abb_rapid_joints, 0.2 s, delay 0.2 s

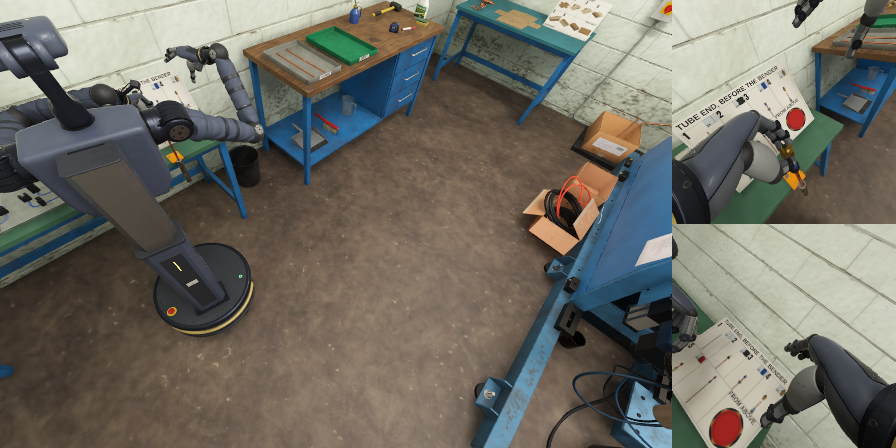R joints 10 54 31 116 98 -74 -21, 467 -351 371, 44 37 -82, 63 53 57, 96, tips 15 -12 123, 21 106 124, 4 106 125, -13 107 122, -28 104 102. L joints 79 2 -79 118 42 -90 104, 370 -179 267, -6 -40 -92, -97 23 -4, 15, tips 17 -32 123, 25 -62 125, 7 -62 124, -10 -43 56, -22 -42 51. Torso joints 719. Base. Camera -873 -186 1050, 42 -37 -83, -55 -83 8
T_ROB_R: MoveAbsJ [10.4,54.1,31.1,115.9,97.6,-73.9,-21.4], vmax, fine, tool0;
T_ROB_R: g_MoveTo 96.0;
T_ROB_R: Set_thumb [15.0,-12.1,123.1];
T_ROB_R: Set_index [21.1,105.7,124.2];
T_ROB_R: Set_middle [3.9,106.3,125.3];
T_ROB_R: Set_ring [-12.5,106.7,121.6];
T_ROB_R: Set_little [-28.1,104.4,102.2];
T_ROB_L: MoveAbsJ [79.0,1.5,-79.1,118.4,42.2,-90.3,103.9], vmax, fine, tool0;
T_ROB_L: g_MoveTo 14.6;
T_ROB_L: Set_thumb [17.0,-32.5,123.5];
T_ROB_L: Set_index [24.8,-61.9,125.1];
T_ROB_L: Set_middle [6.6,-62.3,123.5];
T_ROB_L: Set_ring [-10.2,-43.3,56.0];
T_ROB_L: Set_little [-22.0,-42.2,50.8];
Set_torso [718.9];
Set_base [0.0,0.0,0.0];

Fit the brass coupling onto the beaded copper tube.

T_ROB_R: MoveAbsJ [10.5,54.2,31.2,116.1,97.7,-74.0,-21.2], vmax, fine, tool0;
T_ROB_R: Set_thumb [14.9,-12.0,123.1];
T_ROB_L: MoveAbsJ [79.6,1.0,-78.1,118.1,44.0,-91.5,103.5], vmax, fine, tool0;
T_ROB_L: g_MoveTo 1.2;
T_ROB_L: Set_thumb [16.6,-46.7,119.1];
T_ROB_L: Set_index [22.6,-54.3,122.8];
T_ROB_L: Set_middle [5.8,-56.1,122.1];
T_ROB_L: Set_ring [-10.3,-43.5,55.8];
T_ROB_L: Set_little [-21.5,-41.7,50.9];
